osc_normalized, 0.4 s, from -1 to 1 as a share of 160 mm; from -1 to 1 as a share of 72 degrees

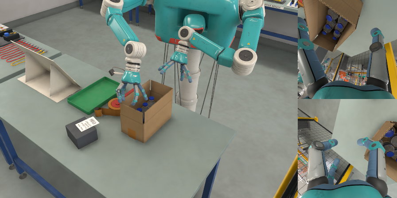R 628 -93 288, 47 7 -88, -76 53 -37, 118, tips 0 -39 123, 40 0 123, 0 92 112, -40 0 123. L 365 13 280, 49 -7 -87, -80 36 -48, 126, tips 0 73 123, 98 0 107, 0 -98 107, -98 0 106. Base. Camera 1386 348 969, -72 -33 -61, -42 91 1

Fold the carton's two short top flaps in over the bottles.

[0.289, -0.142, -0.024, -0.235, -0.163, 0.383, -0.87, 0.000, 0.000, 0.000, 0.000, 0.000, 0.000, 0.000, 0.000, 0.000, 0.000, 0.000, 0.000, -0.120, -0.427, -0.004, -0.098, -0.115, 0.268, -1.00, 0.000, 0.000, 0.000, 0.000, 0.000, 0.000, 0.000, 0.000, 0.000, 0.000, 0.000, 0.000, 0.000, 0.000, 0.000]
